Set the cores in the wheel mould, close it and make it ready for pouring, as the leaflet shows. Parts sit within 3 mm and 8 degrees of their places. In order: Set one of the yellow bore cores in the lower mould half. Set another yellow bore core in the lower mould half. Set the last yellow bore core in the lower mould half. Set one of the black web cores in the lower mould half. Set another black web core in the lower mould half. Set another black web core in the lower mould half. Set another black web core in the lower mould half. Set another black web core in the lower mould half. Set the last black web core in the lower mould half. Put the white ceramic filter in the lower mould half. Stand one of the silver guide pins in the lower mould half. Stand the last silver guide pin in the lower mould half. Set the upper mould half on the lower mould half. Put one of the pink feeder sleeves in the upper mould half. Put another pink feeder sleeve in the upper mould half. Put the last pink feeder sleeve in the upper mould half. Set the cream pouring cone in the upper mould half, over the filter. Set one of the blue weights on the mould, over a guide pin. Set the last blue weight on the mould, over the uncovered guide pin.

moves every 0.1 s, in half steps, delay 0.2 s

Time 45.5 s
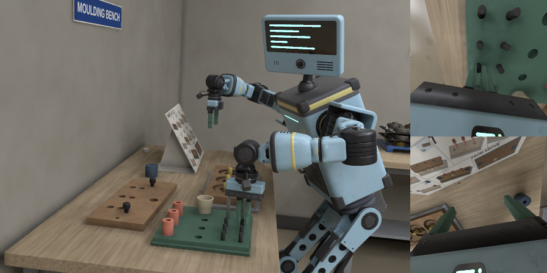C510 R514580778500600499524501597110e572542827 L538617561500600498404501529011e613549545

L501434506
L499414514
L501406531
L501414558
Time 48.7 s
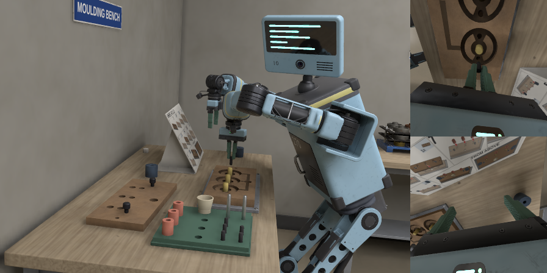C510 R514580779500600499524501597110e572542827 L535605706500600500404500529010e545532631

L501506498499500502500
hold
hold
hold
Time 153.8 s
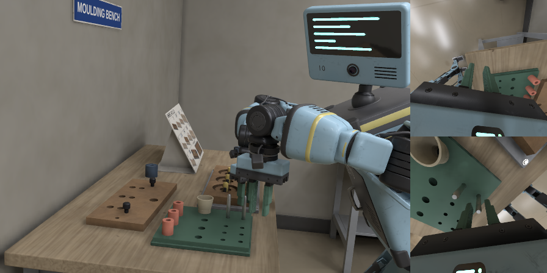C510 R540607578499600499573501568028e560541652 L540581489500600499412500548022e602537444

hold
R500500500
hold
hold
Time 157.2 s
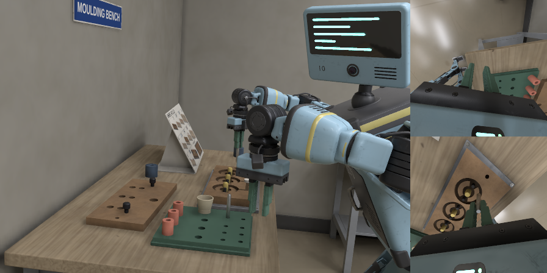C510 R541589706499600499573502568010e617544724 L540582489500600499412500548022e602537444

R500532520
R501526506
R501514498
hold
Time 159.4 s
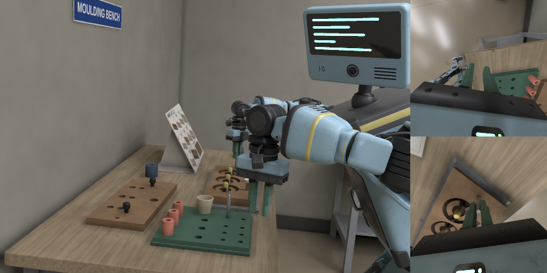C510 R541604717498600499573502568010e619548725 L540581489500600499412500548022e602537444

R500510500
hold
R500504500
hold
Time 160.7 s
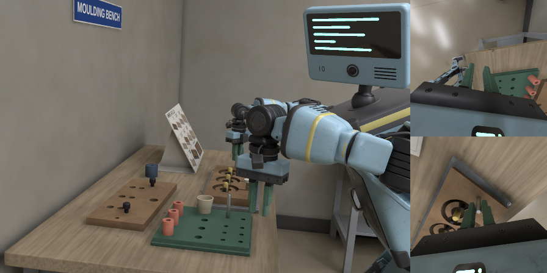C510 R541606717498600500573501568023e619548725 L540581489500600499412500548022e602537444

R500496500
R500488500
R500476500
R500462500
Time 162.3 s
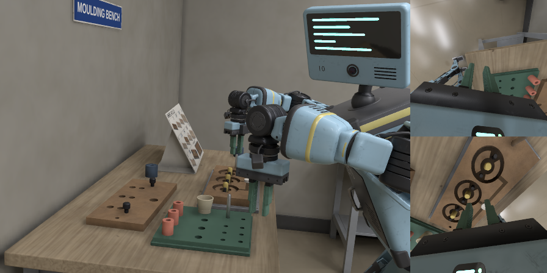C510 R537589674499600500573501568027e603541718 L540581489500600499412500548022e602537444

R489500393
R489500393
R490500391e441486439
R490500391e443484433
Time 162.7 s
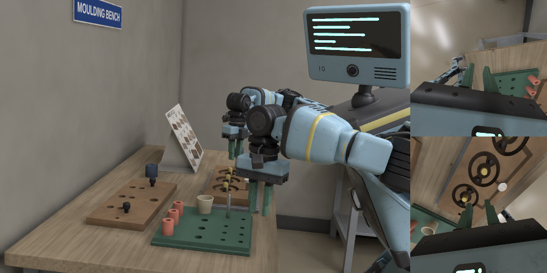C510 R535589651499600500573500568027e590538708 L540581489500600499412500548022e602537444

R489500393e445490430
R490502394e449494428
R489500393e451494419
R489500393499500502500e456492416
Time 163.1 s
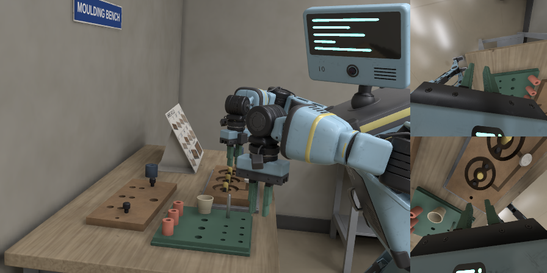C510 R533589627500600500573500568027e577535694 L540582489500600499412500548022e602537444

R490500391
R490498391
R490504394
R489508396
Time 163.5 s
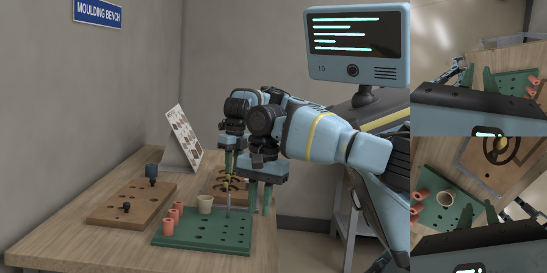C510 R530589604499600500573501568027e567534675 L540581489500600499412500548022e602537444

R491514407
R492524431
R494530458
R498530483
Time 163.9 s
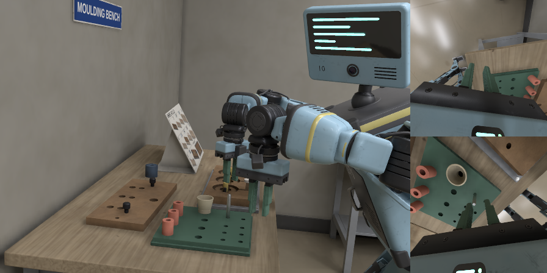C510 R528592583499600500573501568027e562536655 L540582489500600499412500548022e602537444

R500524497
R500512500
hold
hold
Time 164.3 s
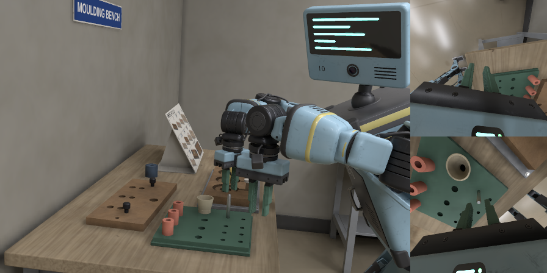C510 R528597579499600500573501568027e561539649 L540581489500600499412500548022e602537444

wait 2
R500508500
R502520501e500502503
R503532500
R500536500
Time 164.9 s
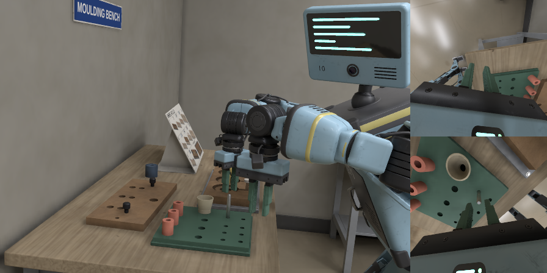C510 R528598579499600499573501568027e560539649 L540581489500600499412500548022e602537444

R498532499
R498524499
hold
R502504501
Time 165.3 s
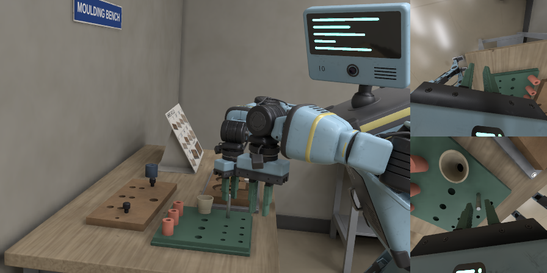C510 R528605579499600499573501568027e560542649 L540581489500600499412500548022e602537444

hold
R500500500500500500472
hold
hold
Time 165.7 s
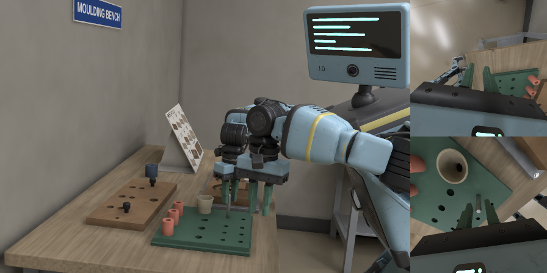C510 R528607579499600499573501568027e560543649 L540581489500600499412500548022e602537444

hold
hold
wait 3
R500490500
R500476500
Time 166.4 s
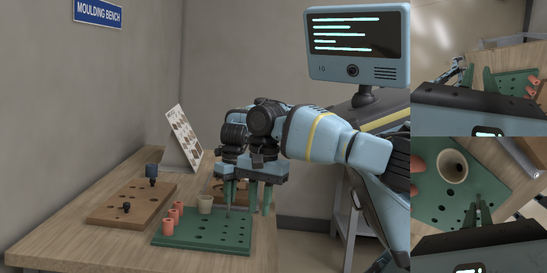C510 R528607579499600499573501568010e560543649 L540581489500600499412500548022e602537444

R499460504
R500448510
R501438531
R503438555
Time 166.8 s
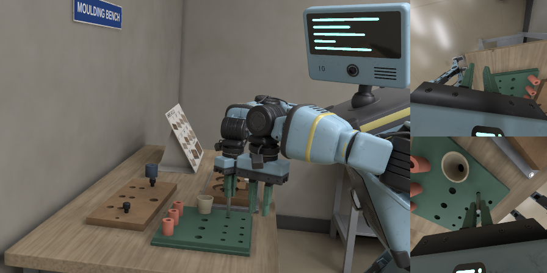C510 R528600579499600499573501568010e560541650 L540581489500600499412500548022e602537444

R505454579
R507472593
R506488600e525494589
R506498600e529498588
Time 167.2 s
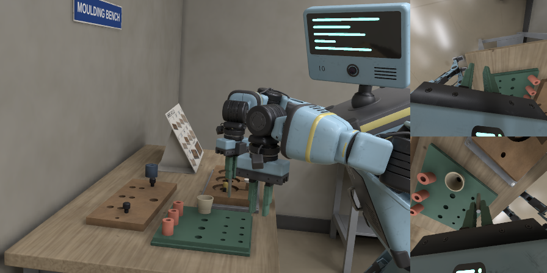C510 R529589593499600499573502568010e563535660 L540581489500600499412500548022e602537444

R504508596e531504582
R504516586e530510573
R503526562e522514550
R502532537e514514531
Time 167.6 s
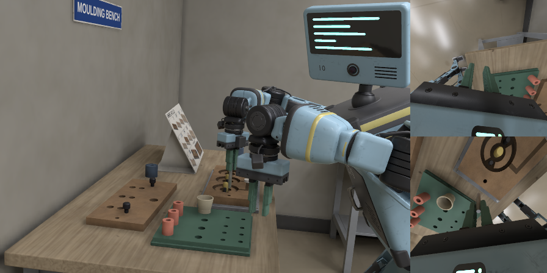C510 R530589614499600499573502568010e569534679 L540582489500600499412500548022e602537444

R501530516
R499524504
R500514500
hold
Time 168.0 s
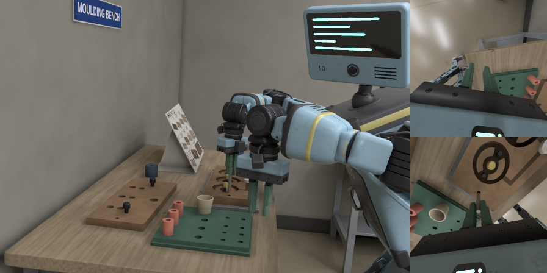C510 R530596621499600499573501568010e572537687 L540581489500600499412500548022e602537444

hold
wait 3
R501504498
R501508498
R501512498
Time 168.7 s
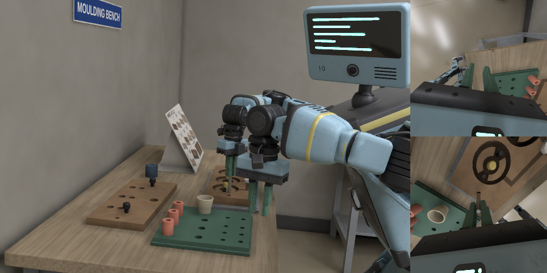C510 R530597621499600499573501568010e572538687 L540581489500600499412500548022e602537444

R500510500
R500510500
R500510500
R500510500
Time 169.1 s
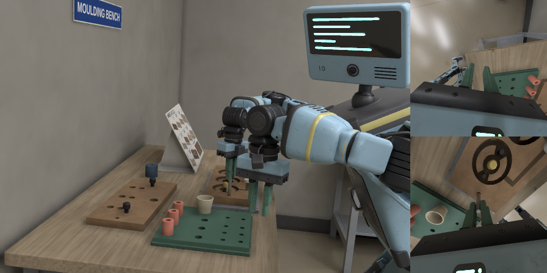C510 R530599621499600499573501568010e572539687 L540581489500600499412500548022e602537444

R500510500
R500510500
R500510500
R500510500
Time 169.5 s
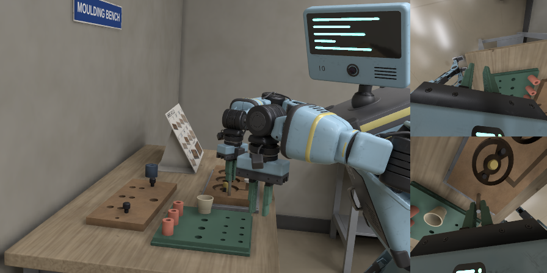C510 R530601621499600499573501568010e571540687 L540581489500600499412500548022e602537444

R500510500
R500508500
R500508500
R500510500
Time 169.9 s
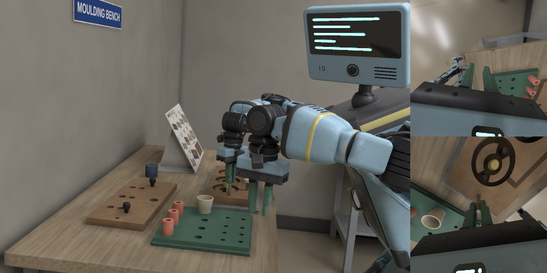C510 R530604621499600500573501568010e571542687 L540581489500600499412500548022e602537444

R500510500
R500508500
R500506500
hold
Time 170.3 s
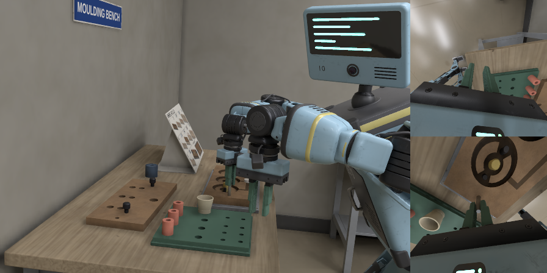C510 R530606621499600499573501568010e571543687 L540581489500600499412500548022e602537444

hold
R500500500
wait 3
R500500500500500500514 L500500500500480500500
R500498500500500500510 L500500500500456500500
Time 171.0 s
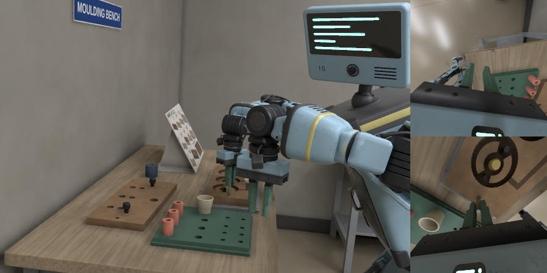C510 R530606621499600499573501568010e571543687 L540581489500600499412500548022e602537444

R500490500 L500500500500432500500
R500480500 L500500500500414500500
R500466500 L500500500500406500500
R500456500500502500500 L500500500500404500500
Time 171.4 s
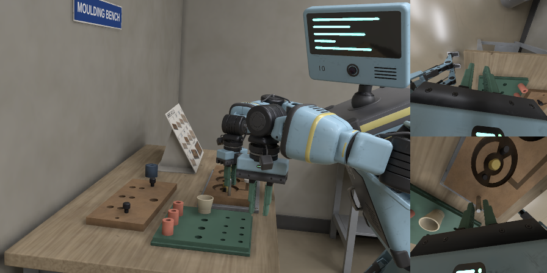C510 R530605621499600500573501568020e571543687 L539581489500600499402500520022e602537444

R497460500500508500500 L500500500500402500500
R494472501500516500525 L500500500500402500500
R494482501500524500500 L500500500500404500500
R493488502498532499500 L500500500500404500500
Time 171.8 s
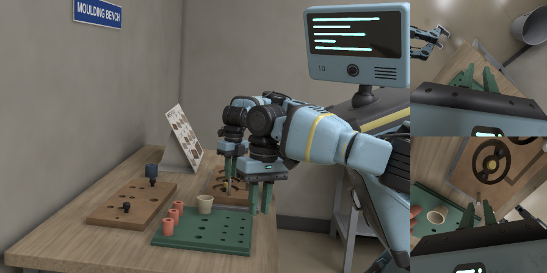C510 R530597621499600499575501566020e572539687 L540581489500600499413499451022e602538444

R492494501498536499500 L500500500500404500500e503494500
R489498501500538500500 L500500500500406500500
R490500500500538500500 L500500500500420500500
R490500500500536500500 L499502502500438500525
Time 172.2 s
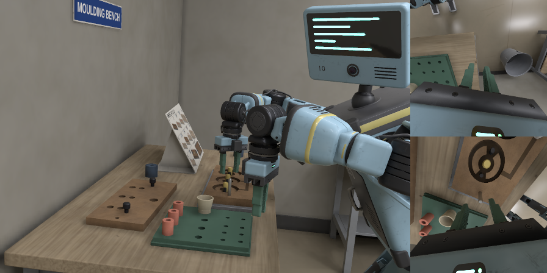C510 R529594621499600499588501548045e572538686 L540581489500600499467499406022e602538444

R489500501500536500500 L494500508500460500500
R490500503500536500500e498490493 L488500519500478500500
R490500503500538500500 L475500536500482500500e466476522
R490500503500538500500 L463498552500476500500e454468530
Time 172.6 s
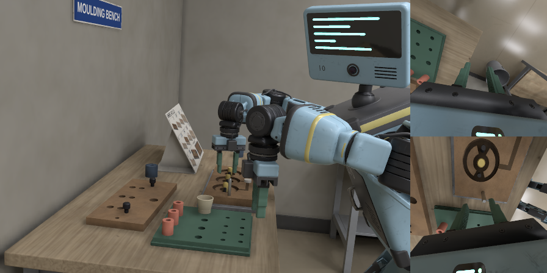C510 R526594621499600499598501522045e571537685 L539582489500600499514499401044e601537444

R489500501500536500500 L454498563500468500500e440468542
R490502500500536500500 L449500569500464500500e437468550
R490500500500538500500 L447500573500464500500
R492500501500538500500 L447500573500464500500
